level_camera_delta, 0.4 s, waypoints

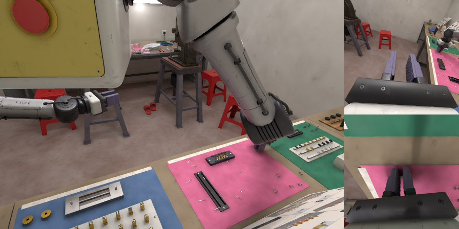R 402 535 659, 0 100 0, 58 0 -82, 10. L -219 333 691, 77 0 64, 64 0 -77, 24. Base. Camera 554, 2 51 86, 100 -3 0

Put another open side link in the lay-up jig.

R500491501500497500499 L500500500501501500500 B500500500
